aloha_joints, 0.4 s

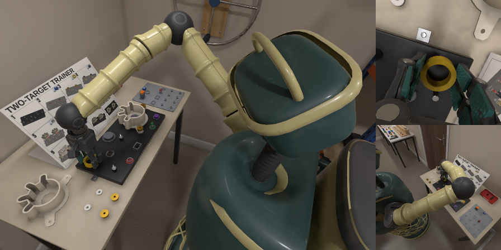R joints 123 16 62 110 -64 -65 -23, 618 96 50, 0 0 -100, 97 22 0, 51. Torso joints 420. Base. Camera 101 324 737, 31 -64 -70, -85 -51 9
[2.146, 0.277, 1.081, 1.914, -1.111, -1.133, -0.402, 0.46, 0.420, 0.000, 0.000, 0.000]

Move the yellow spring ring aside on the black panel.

[2.141, 0.273, 1.072, 1.916, -1.120, -1.120, -0.399, 0.37, 0.420, 0.000, 0.000, 0.000]
